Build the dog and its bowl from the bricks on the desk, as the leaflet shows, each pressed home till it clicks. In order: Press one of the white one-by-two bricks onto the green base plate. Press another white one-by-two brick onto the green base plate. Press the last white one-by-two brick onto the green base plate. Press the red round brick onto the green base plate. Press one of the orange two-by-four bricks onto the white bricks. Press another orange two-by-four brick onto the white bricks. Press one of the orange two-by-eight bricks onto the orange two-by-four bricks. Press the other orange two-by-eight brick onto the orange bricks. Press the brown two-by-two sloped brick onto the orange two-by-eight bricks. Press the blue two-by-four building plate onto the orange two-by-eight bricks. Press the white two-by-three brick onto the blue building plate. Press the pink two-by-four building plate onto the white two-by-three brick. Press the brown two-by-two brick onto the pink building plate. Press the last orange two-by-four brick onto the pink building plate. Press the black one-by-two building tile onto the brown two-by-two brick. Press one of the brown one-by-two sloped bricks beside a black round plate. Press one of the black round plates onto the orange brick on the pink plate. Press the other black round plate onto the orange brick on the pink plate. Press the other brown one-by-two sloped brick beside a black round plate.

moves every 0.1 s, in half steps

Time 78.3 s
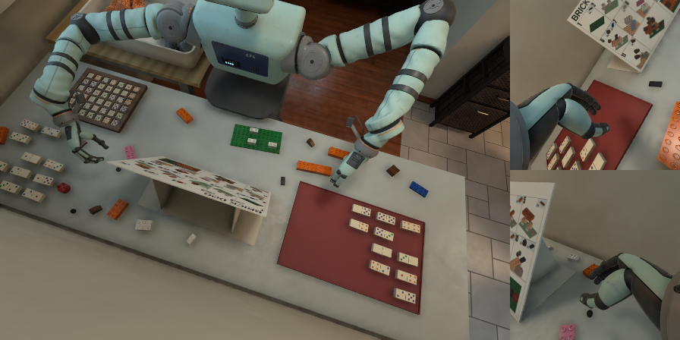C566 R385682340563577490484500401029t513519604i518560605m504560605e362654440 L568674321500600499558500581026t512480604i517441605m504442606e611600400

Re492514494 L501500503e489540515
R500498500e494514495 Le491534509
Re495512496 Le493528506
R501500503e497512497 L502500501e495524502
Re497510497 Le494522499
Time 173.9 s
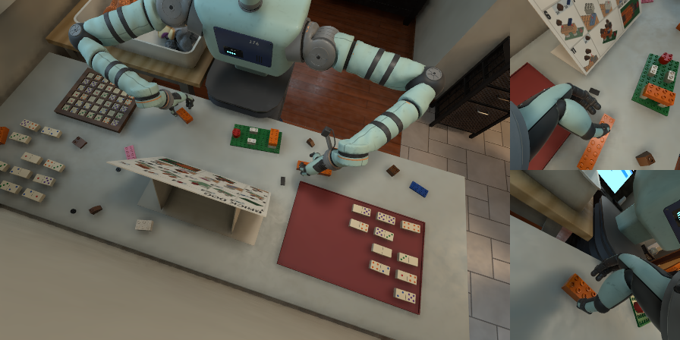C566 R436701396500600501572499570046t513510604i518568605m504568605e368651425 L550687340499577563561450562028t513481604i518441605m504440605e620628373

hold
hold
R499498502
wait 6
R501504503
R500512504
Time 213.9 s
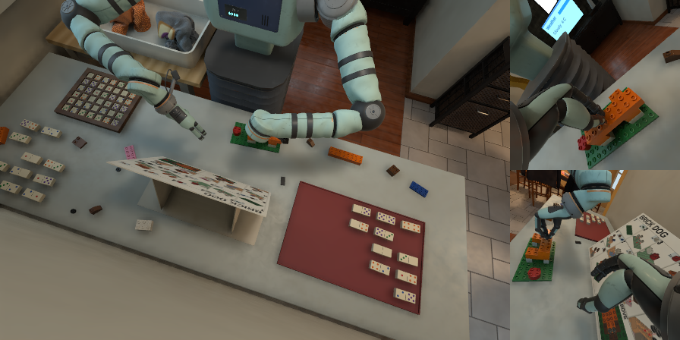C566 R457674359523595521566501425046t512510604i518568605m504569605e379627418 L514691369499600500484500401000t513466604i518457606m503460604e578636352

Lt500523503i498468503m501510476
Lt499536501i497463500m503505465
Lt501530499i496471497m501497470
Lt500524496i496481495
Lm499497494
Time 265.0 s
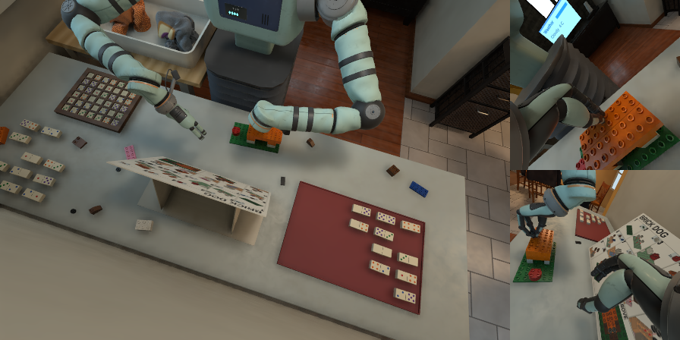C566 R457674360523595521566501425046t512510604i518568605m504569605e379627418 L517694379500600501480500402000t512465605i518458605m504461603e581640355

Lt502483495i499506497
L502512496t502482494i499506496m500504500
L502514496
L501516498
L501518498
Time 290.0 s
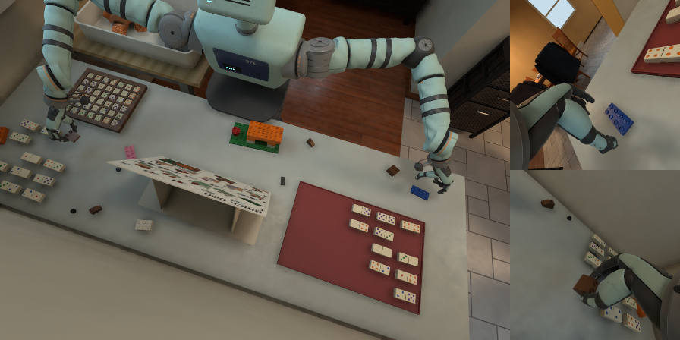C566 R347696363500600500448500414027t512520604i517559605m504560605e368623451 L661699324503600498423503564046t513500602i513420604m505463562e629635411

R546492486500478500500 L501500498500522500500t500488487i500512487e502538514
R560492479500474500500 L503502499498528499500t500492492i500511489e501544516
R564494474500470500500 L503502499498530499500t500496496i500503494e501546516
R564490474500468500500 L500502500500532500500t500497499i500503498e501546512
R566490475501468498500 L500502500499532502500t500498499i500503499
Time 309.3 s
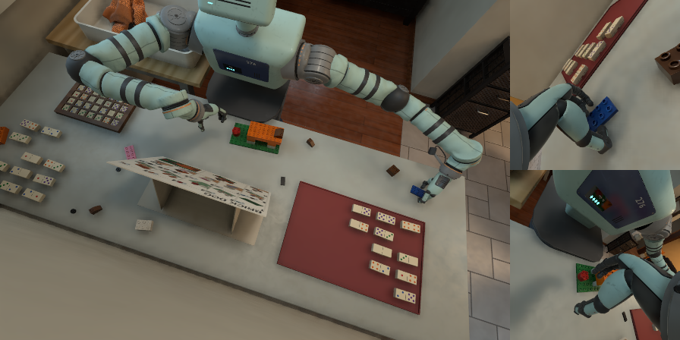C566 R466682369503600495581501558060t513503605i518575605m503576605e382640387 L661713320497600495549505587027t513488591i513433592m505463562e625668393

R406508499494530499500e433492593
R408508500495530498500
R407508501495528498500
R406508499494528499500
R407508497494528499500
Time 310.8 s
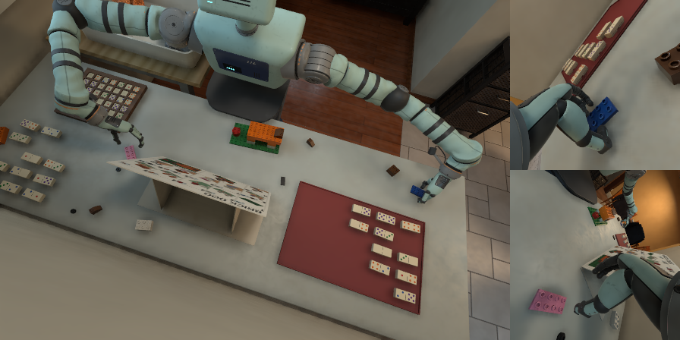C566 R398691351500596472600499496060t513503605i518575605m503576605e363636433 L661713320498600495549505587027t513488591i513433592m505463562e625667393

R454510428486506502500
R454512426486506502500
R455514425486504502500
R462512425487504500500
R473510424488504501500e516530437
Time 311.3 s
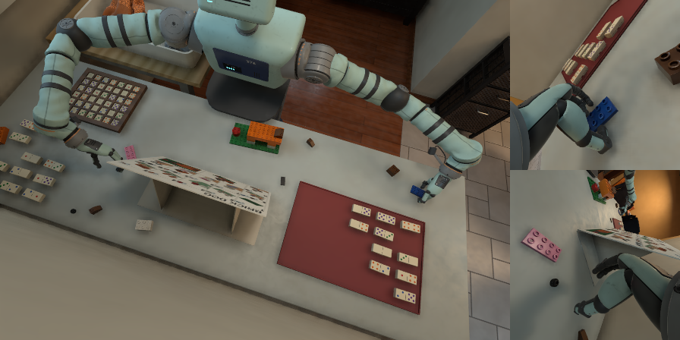C566 R385695331498592461600498491060t513503605i518575605m503576605e365645420 L661713320498600495549505587027t513488591i513433592m505463562e625667393

R496508421489500499500
R520504417491498496500e530544419
R533504414494496495500e542554414
R537504414494496495500e553552412
R548504423493498497500
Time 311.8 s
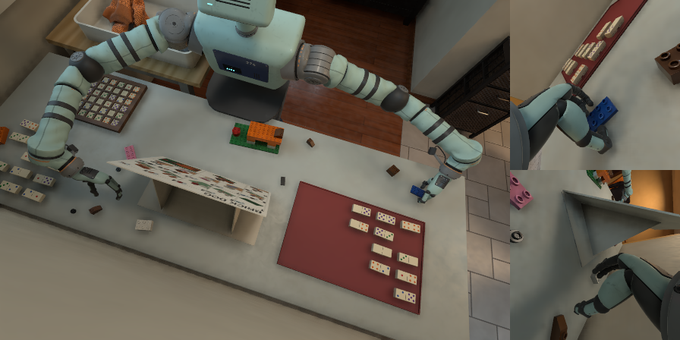C566 R389697307503589455600494494060t513503605i518575605m503576605e374656398 L661713320498600495549505587027t513488591i513433592m505463562e625668393

R562506436495498498500
R574508448
R583508454
R580506460
R573504465
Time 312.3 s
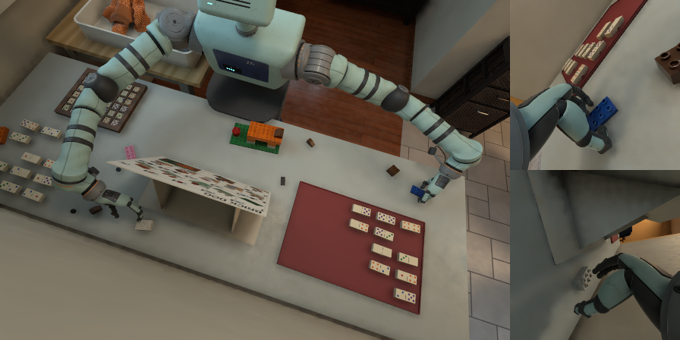C566 R408700292504588453600492495060t513503605i518575605m503576605e386660384 L661713320498600495549505587027t513488591i513433592m505463562e625668393

R555502477
R533500486
hold
R504498502
hold
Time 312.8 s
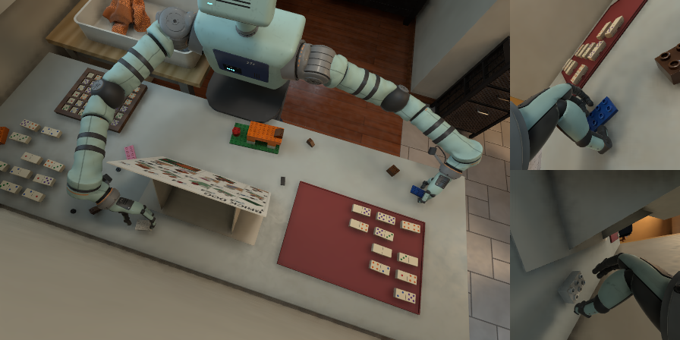C566 R416701288504588453600492495060t513503605i518575605m503576605e390661380 L661713320498600495549505587027t513488591i513433592m505463562e625668393

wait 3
R498496504
L497498503
hold
L499498502
hold
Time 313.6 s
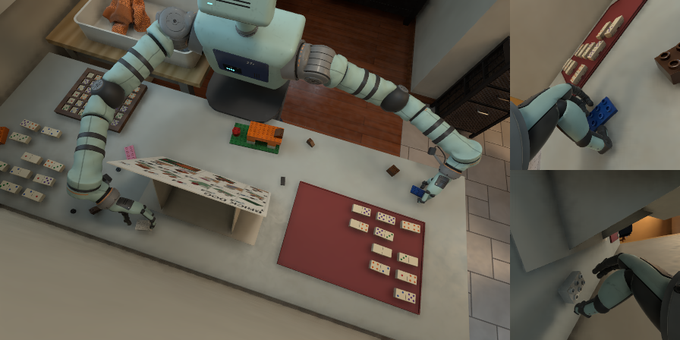C566 R416701288504588453600492495060t513503605i518575605m503576605e390661380 L661713320498600495549505587028t513488591i513433592m505463562e625668393

L499500502
hold
L499496502
hold
hold
Lt500499500
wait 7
Lt500497500i500504500
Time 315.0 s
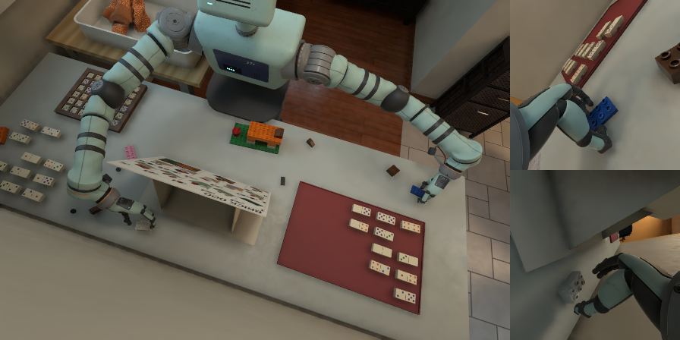C566 R416701288504588453600492495060t513503605i518575605m503576605e390661380 L661713320498600495549505587027t513487590i513433592m505463562e625668393

Lt501495500i501505500
Li501505500
Li501505500
Lt500499500i501505500
Lt500499500i501505500
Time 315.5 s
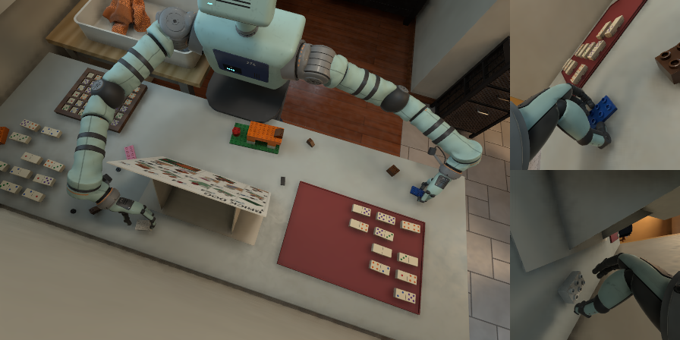C566 R416701288504588453600492495060t513503605i518575605m503576605e390661380 L661713320498600495549505587018t514483591i514441592m505463562e625668393

Lt500502500i500501499
L498498504t500499499i500502498
Lt500497499i500504498m501500497
L499498502t500496499i500503499
Lt500496499i500505499
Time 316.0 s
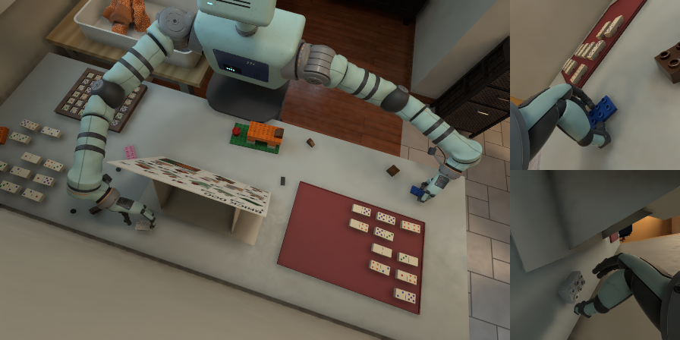C566 R416701288504588453600492495060t513503605i518575605m503576605e390661380 L661713320498600495549505587017t514482590i514442591m506463559e625668393

L497500501i501505499m500500497
hold
L499498502m500500497
hold
Lm500500498
hold
Lm500500498
hold
Rt500502500i500498500m500498500
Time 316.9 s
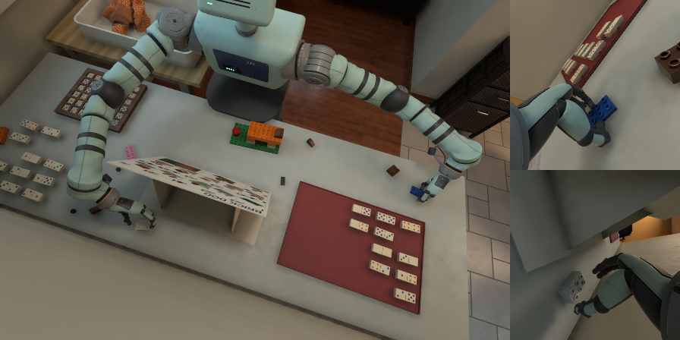C566 R416701288504588453600492495060t513503605i518575605m503576605e390661380 L661713320498600495549505587017t514481590i515442591m506463554e625668393

R500502504t500504500m500499500 L497494501m500499499
R500506504t500502500m500498500 L497490501
R498514504t500504500i500498500m500498500 L499486502
R498520505t500499500i501500500m500499500 L498486504
R499522506t500499500i501500500 L498490504
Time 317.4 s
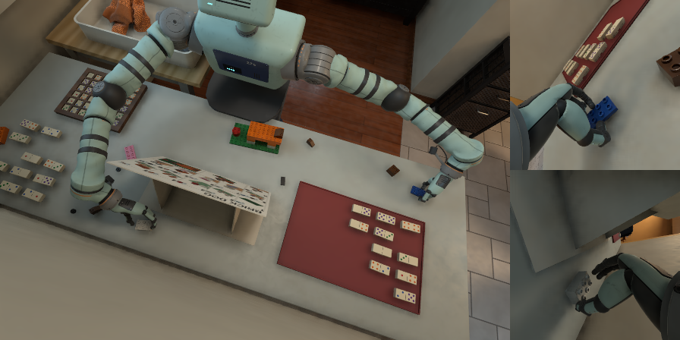C566 R416706289504588453600492495055t513506605i518573605m504573606e390663381 L661712320498600495549505587017t514481591i514441592m506462553e626667393

R499522506i500501500
R500516504
R499508502
hold
hold
R500496504
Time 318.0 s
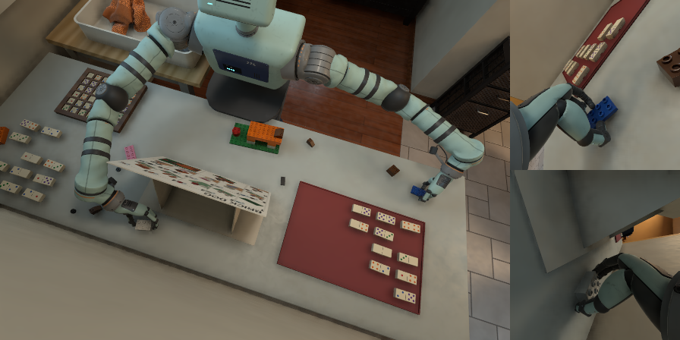C566 R416709289504588453600492495056t513505605i518574605m504573606e391665381 L661712320498600495549505587017t514481590i514441592m506462553e626667393

hold
Rt500503500i500497500m500497500
Rt500505500i500496500m500495500
Ri500496500m500495500
Rt500504500i500495500m500495500
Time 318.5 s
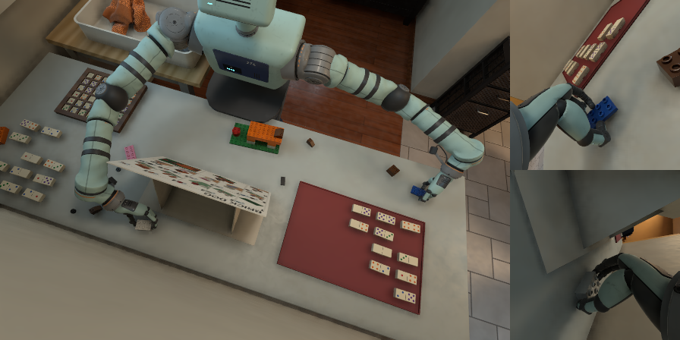C566 R416709289504588453600492495048t513509605i518570605m504569606e391665381 L661712320498600495549505587017t514481590i514441592m506462553e626667393

Rt500504500i500495500m500495500
Rt500499500i500495500m500499500
Rt500501500i500499500m500499500
Rt500508499i500497499m500497499
Rt501515498i500493499m500495498
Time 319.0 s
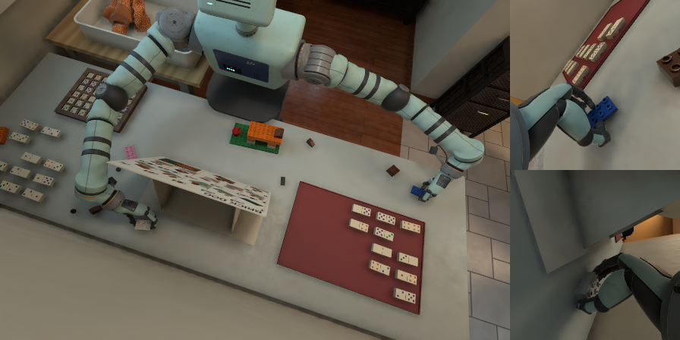C566 R416709289504588453600492495045t513509605i518567605m504567606e391665381 L661712320498600495549505587017t514481590i514441592m506462553e626667393

Rt501518498i500490499m500494499
Rm500494499
Rt501517498i499489499m500493499
Rm500492498
hold
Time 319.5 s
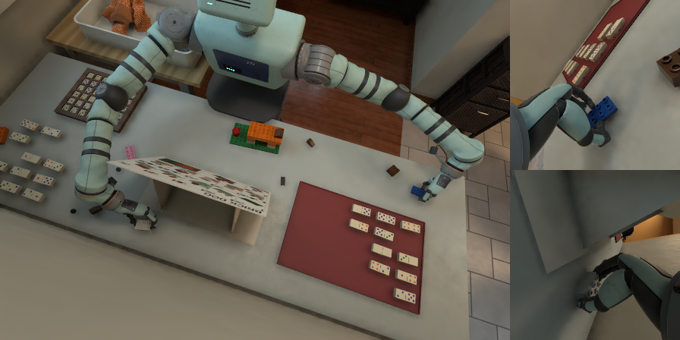C566 R416709289504588453600492495043t513511605i517566606m503566605e391665381 L661712320498600495549505587017t514481590i514441592m506462553e626667393

hold
hold
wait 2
R499488502 L498484504
R498474504 L497472503
R490458507 L495454502
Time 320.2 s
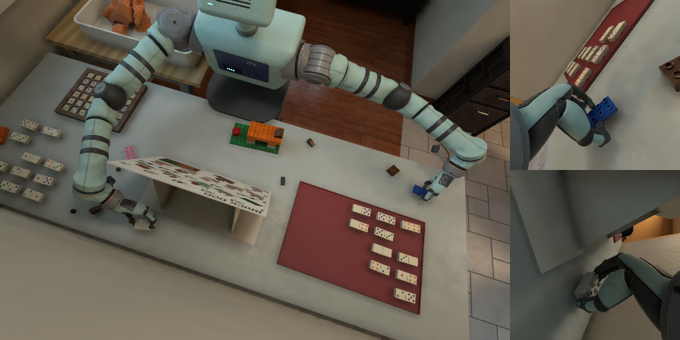C566 R416707289504588453600492495043t513511605i517566606m503566605e390664381 L661709320498600495549505587017t514481590i514441592m506462553e626666394

R482450511 L489442504500502500500
R461460524 L467452509500508500500
R438476535 L441474515500516500500
R429484540t500518497m500494499e469490530 L426488517500520500500
R429486540 L420492516502520501500
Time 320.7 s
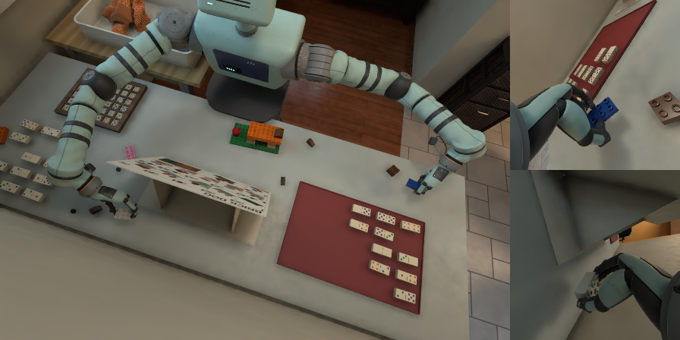C566 R402698296504588452600492495043t513511605i517566606m503566605e383660388 L647700323498600496559504581017t514481590i514441592m506462553e628663403

R433488542 L417496517502520501500
R439490547502502501500 L417498517502520501500
R450492561503502503500 L417498517502522501500
R462492573504502506500 L417498519502522501500
R471494579506504505500e460480568 L417498517500520500500
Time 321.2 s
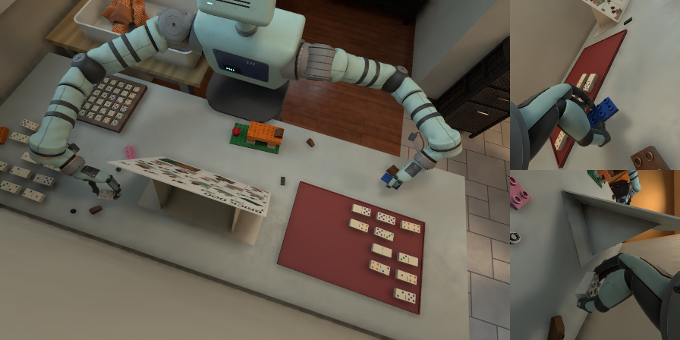C566 R388696312500589454600496493043t512511605i517566606m503566605e372658402 L625700327499600498573502568017t514481590i514442592m506462553e628665412

R475498579506504505500 L420498516501520503500
R482498578507504503500 L420498516502522501500
R492498575510506502500 L417498517502522501500
R512498574513510500500 L417498519502522501500
R531498571514512498500 L419498518502520501500
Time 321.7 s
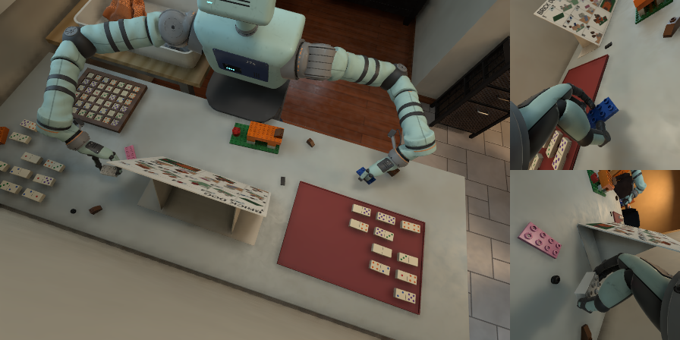C566 R387696333495593462599500485043t512511605i517566606m503566605e364651421 L603700332500600499585500552017t514481590i514442592m506462553e627665414

R540498571515512496500 L424496516500520500500
R542500572516512494500 L432496515499518502500
R542500572518512495500e496460542 L449498512501514503500
R543498570518512495500 L468498507502508501500
R541498569516514494500 L485498504500504500500
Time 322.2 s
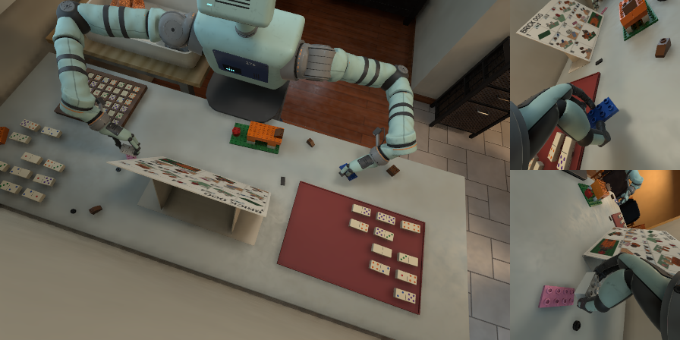C566 R398697353494597477596500473043t512511605i517566606m503566605e363641435 L589700335500600500591500541017t514481590i514442592m506462553e628665412

R541498569515514496500
R546500563515512496500
R552500550514512493500
R565500525512514492500
R575502504511514494500
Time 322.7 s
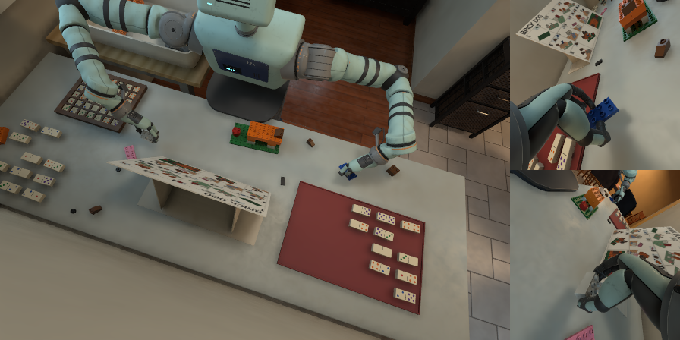C566 R413698365496599490592500460043t512511605i517566606m503566605e364635441 L589700335500600500591500541017t514481590i514442592m506462553e628665412

R579502495511514494500
R580500493510516493500
R582500494508516493500 L499496502
R583500496508516493500
R581500495510514493500
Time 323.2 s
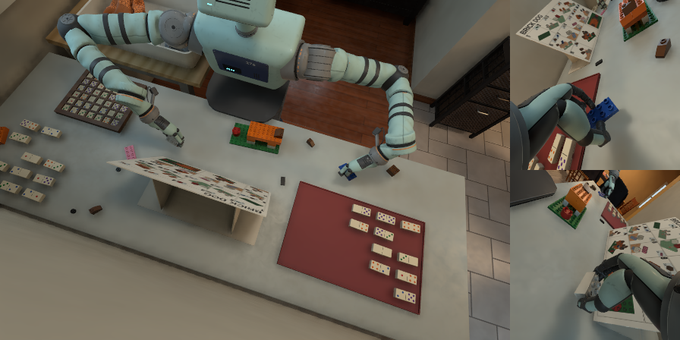C566 R435699363500600500585500447043t512511605i517566606m503566605e363645427 L589700335500600500591500541017t514481590i514442592m506462553e628665412

R581502495510514493500
R578502494509516495500
R569500494507514494500
R550500496504510495500
R531500499503506497500
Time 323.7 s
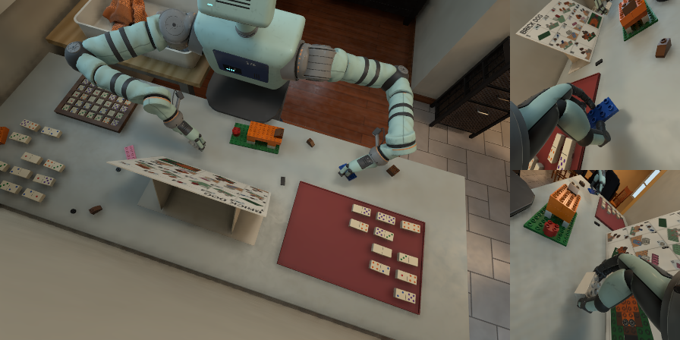C566 R453700361504600507578501438043t512511605i517566606m503566605e368653408 L589700335500600500591500541017t514481590i514442592m506462553e628665412

R513498501
hold
R499496502
hold
R499498502
hold
R499498502
L502496501
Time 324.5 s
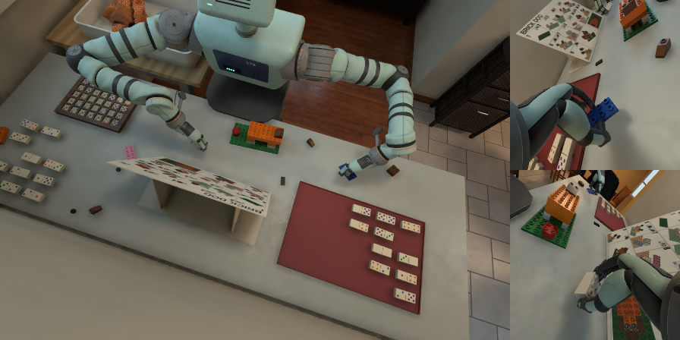C566 R454700361505600507578501437043t512511605i517566606m503566605e369654406 L589700335500600500591500541017t514481590i514442592m506462553e628665412

R499498502
L499498502
hold
hold
R499494502e502490501 L499492502
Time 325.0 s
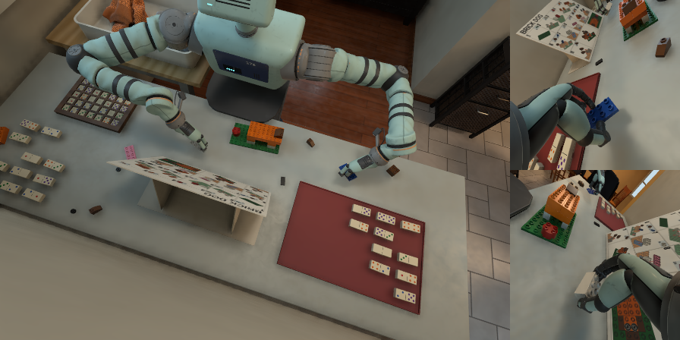C566 R454700361505600507578501437043t512511605i517566606m503566605e369654406 L589700334500600500591500541017t514481590i514442592m506462553e628665412

R501482503498500499500e504478506 L500480504e503476499
R501466503e507468510 L500466504497500501500e506458501
R500456504e508458512 L500454504e507448499
R498448504e509448513 L498446504e507444494
R499444502497500501500e509444513 L499444502e507442494
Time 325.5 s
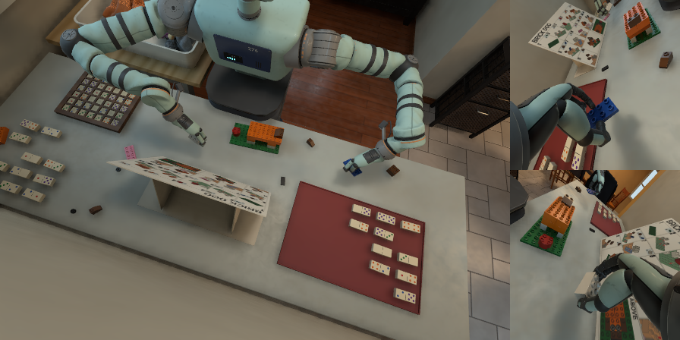C566 R455689361505600506578500437043t512511605i517566606m503566605e371643409 L589689335499600499591501541017t514481590i514442592m506462553e629654413

R499448502e509450513 L499446502e507444494
R499454502500500500500e509454513 L499452502e506450496
R499458502e510456511 L499458502e504452495
R499456502e510454511 L499456502e503450497
R499456502e508454510 L499452502e504450495
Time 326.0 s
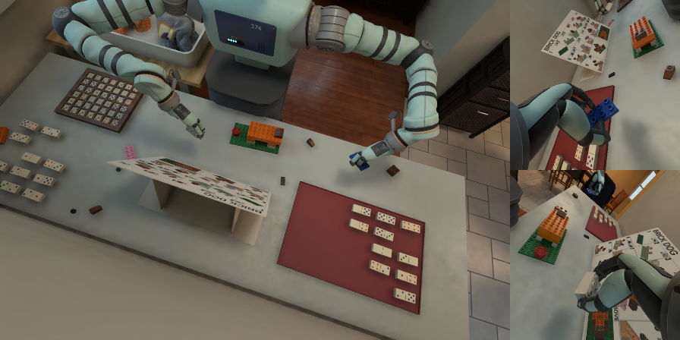C566 R455676361505600506578500438043t512511605i517566606m503566605e373630413 L589676335499600499591501541017t514481590i514442592m506462553e631639412

R499458502e508458510 L499456502e504452495
R499460502e508460510 L499460502e503456497
R497460501e508458510 L497458501e502454496
R497460501e508458510 L497458503e502452495
R499464502e509462509 L498462504e502456496
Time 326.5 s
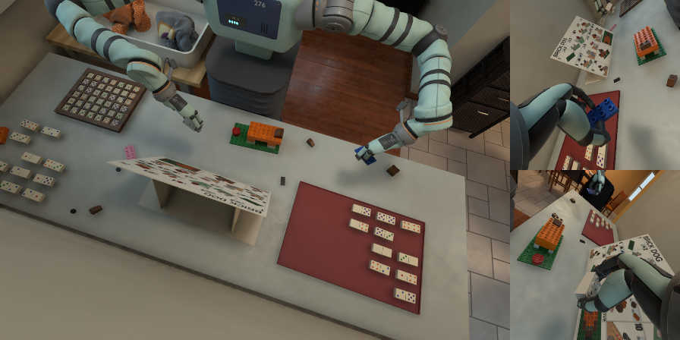C566 R455666361505600506578500437043t512511605i517566606m503566605e376618416 L589666335499600499591501541017t514481590i514442592m506462553e632626412

R499474502501500498500e510470507 L499472502501500498500e500464496
hold
hold
hold
hold
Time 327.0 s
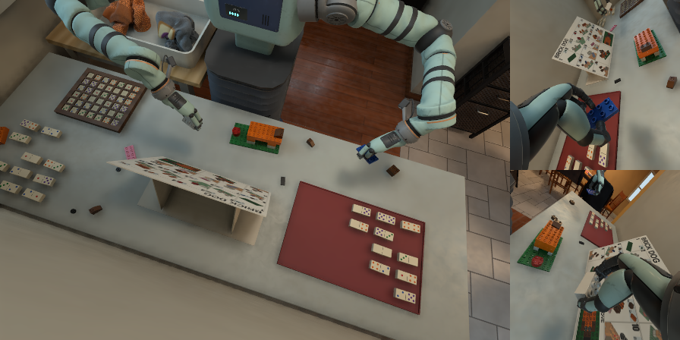C566 R455664361506600507578500437043t512511605i517566606m503566605e377614417 L589664334500600500591500541017t514481590i514442592m506462553e632622411

R498494504500500500500
hold
R500496504
hold
L499496502
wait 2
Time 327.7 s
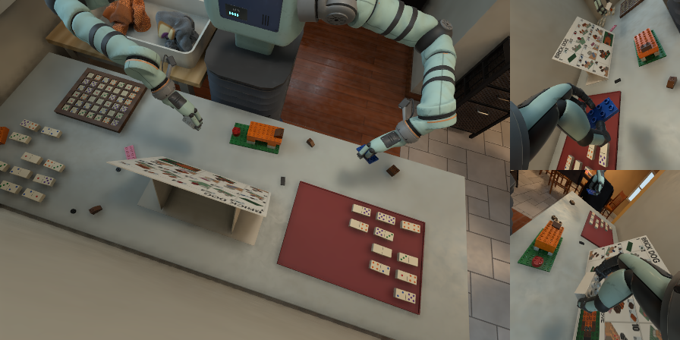C566 R455664361506600507578500438043t512511605i517566606m503566605e377614417 L589664334500600499591500541017t514481590i514442592m506462553e632622411

L493496506502502501500
L487498509
L471504515502506501500
L453510525503514503500
L442512531505516504500
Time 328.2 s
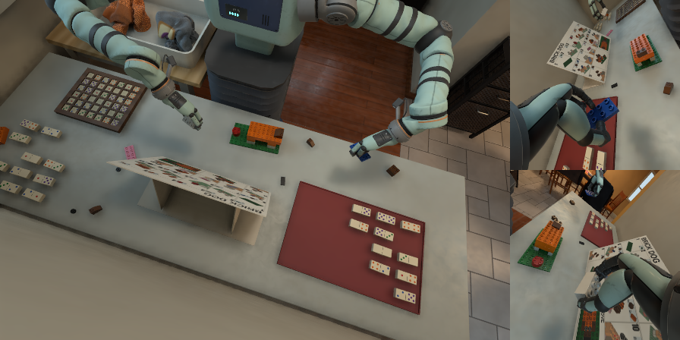C566 R455664361506600507578500438043t512511605i517566606m503566605e377614417 L583666338499600502593500536017t514481590i514442592m506462553e631622411

L437514533505516504500
L434514534505518504500
L434514534506518505500
L434514534507518503500
L434514534505518504500
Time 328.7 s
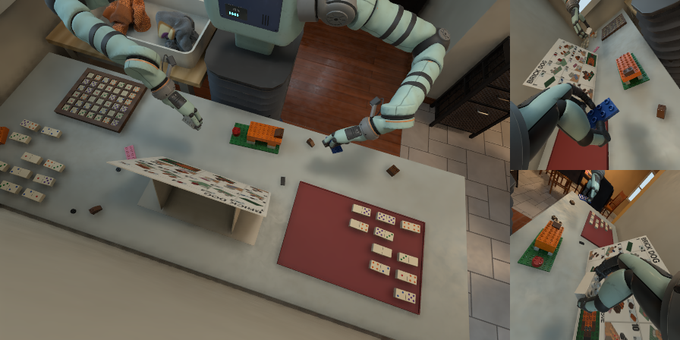C566 R455664361506600507578500437043t512511605i517566606m503566605e377614417 L565671346497600508598502520017t514481590i514442592m506462553e630624405

L434514534505518504500
L432512533506518505500
L432512533506518505500
L434514534505518504500
L434514534505518504500
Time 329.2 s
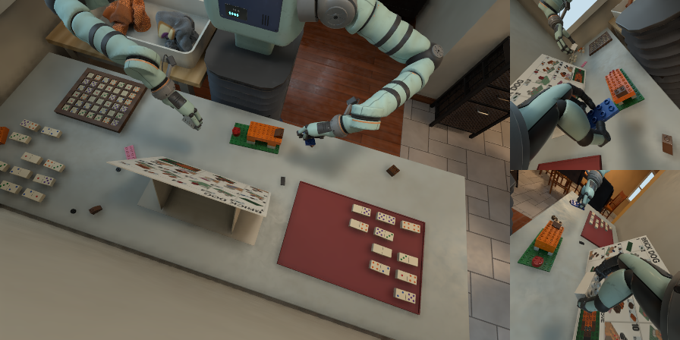C566 R455664361506600507578500438043t512511605i517566606m503566605e377614417 L547675355495599513600504503017t514481590i514442592m506462553e626630397

L435514532506518505500
L435514532506518505500
L435516532505518504500e461550469
L435516532505516504500
L434514534506516505500
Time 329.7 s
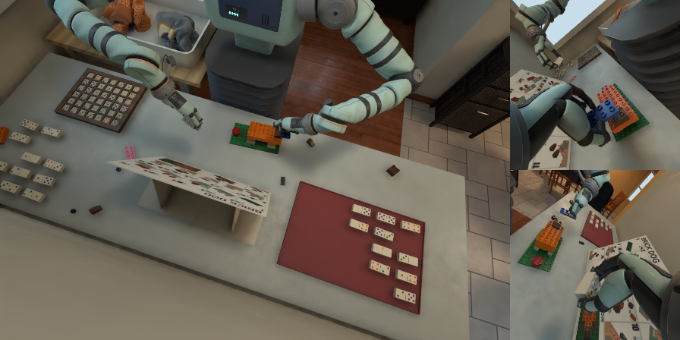C566 R455664361506600507578500438043t512511605i517566606m503566605e377614417 L529681364495598520599508486016t514481590i514442592m506462553e616642387

L434516534505514504500
L434516529503510503500
L434516529
L434516529500502500500e446548484
L442520526
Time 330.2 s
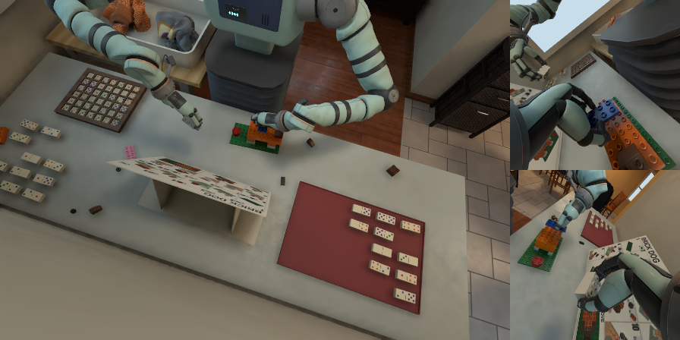C566 R454664361506600507578500438043t512511605i517566606m503566605e377614417 L513686372495597523597510479016t514481590i514442592m506462553e602654381

L454528519
L473530510
L491524505
L499514502
hold
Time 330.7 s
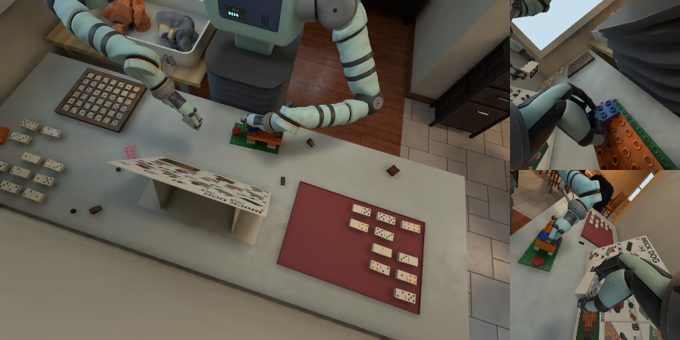C566 R454664361506600507578500438043t512511605i517566606m503566605e377614417 L504693375495597523597510478016t514481590i515442592m506462553e596660382

L501498503
hold
hold
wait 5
Rt500517497i501489498m500494500
L500498500500502500500
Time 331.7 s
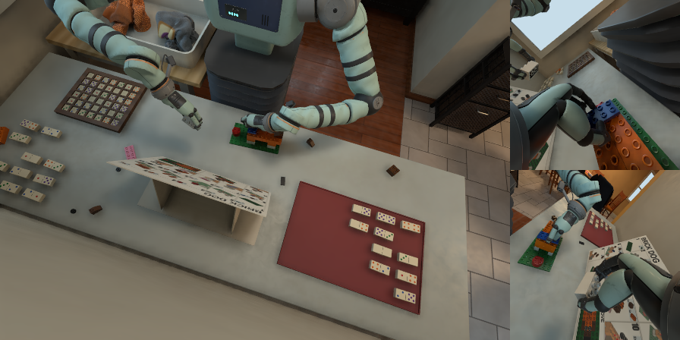C566 R454664361506600507578500438043t512511604i518566606m503567606e377614417 L504693375495597523597510478016t514481590i515442592m506462553e596660382

L500500500
L502500501500502500500
L502500501
L501502503
hold
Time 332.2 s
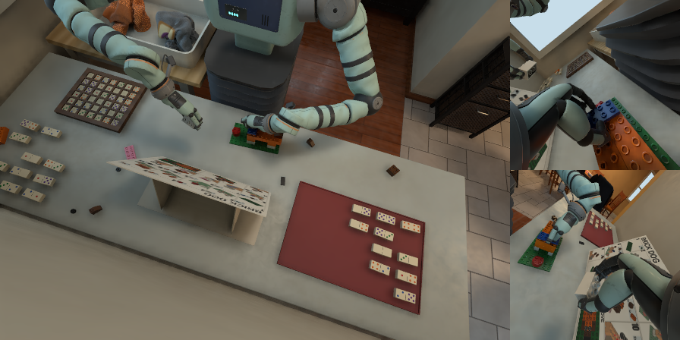C566 R454664361506600507578500438043t511511604i518565605m503567606e377614417 L504694375495597523597510477016t514481590i515442592m506462553e596660382

L499500502
L500500500
L502500501
Rt502517497i499490498 L501500503
L499500502
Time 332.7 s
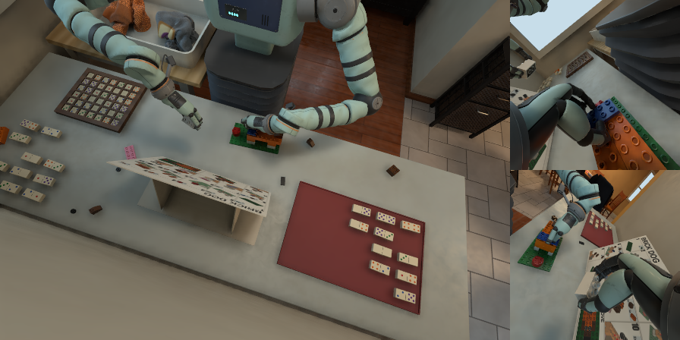C566 R454664361506600507578500438043t512511604i518566605m503567606e377614417 L504695375495597523597510477016t514481590i515442592m506462553e596660382

L499500502
hold
L501500503t500497500i500504500
Lt500499500i500502500m500501501
Lm500501502
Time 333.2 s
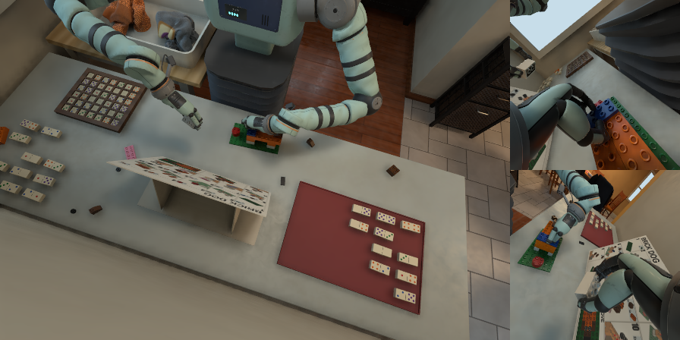C566 R454664361506600507578500438043t512511604i518566605m503567606e377614417 L504695375495597523597510477013t514479590i515446591m506462553e596660382

L499498502t500498499i500503499
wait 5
L502498501t500500499i500502500m500500501
hold
Lm500500502
Lt500498500i500503500
hold
Rt502517497
Lt500501500i500499500m500500502
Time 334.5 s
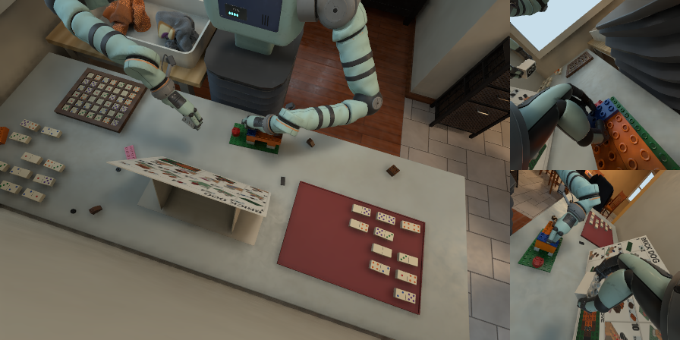C566 R454664361506600507578500438043t512511604i518566605m503567606e377614417 L504695374495597523597510477012t514479591i515446592m506463557e596660382

L499498502t500504500i499494500m500500504
Lt500505501i499492500m500500505
Lt500504500i499492500
Li500496500
hold
hold
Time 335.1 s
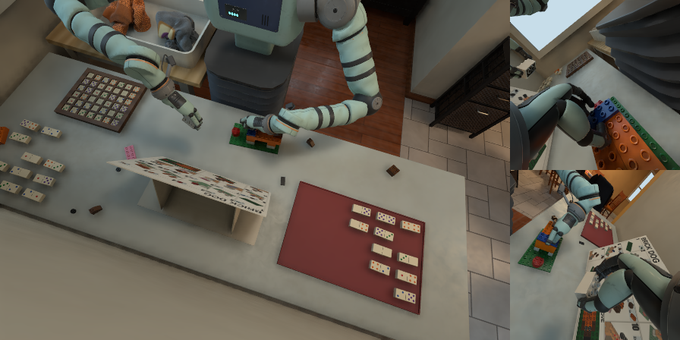C566 R454664361506600507578500438042t513511604i518566605m503566606e377614417 L504695374495597523597510477021t514484591i514437592m506463562e596660382

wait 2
L501496503
L501492503
L501486503496500500500
L500478504490498498500
L498474505484496497500
